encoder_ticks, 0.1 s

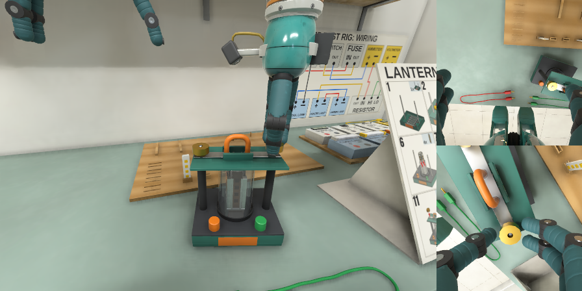R joints 121 61 -116 114 111 -60 99, 405 -172 981, 0 0 -100, 81 -59 0, 29, tips 0 -23 145, 12 22 146, -12 23 146. L joints 107 38 -69 73 -78 102 -30, 504 55 1123, 0 0 -100, 0 -100 0, 126, tips 0 75 145, 12 -74 147, -12 -74 147. Torso joints 487. Base. Head -16 24. Camera 197 -25 1078, 88 -25 -41, -27 -96 0
3426,2745,729,3346,3307,1364,3179,29,0,-23,145,12,22,146,-12,23,146,3264,2481,1264,2878,1158,3205,1702,126,0,75,145,12,-74,147,-12,-74,147,487,0,0,2048,1867,2321

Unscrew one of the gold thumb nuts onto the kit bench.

3447,2735,696,3348,3317,1389,3516,21,0,-19,145,12,18,146,-12,19,146,3264,2481,1264,2878,1158,3205,1703,126,0,75,145,12,-74,147,-12,-74,147,486,0,0,2048,1868,2321
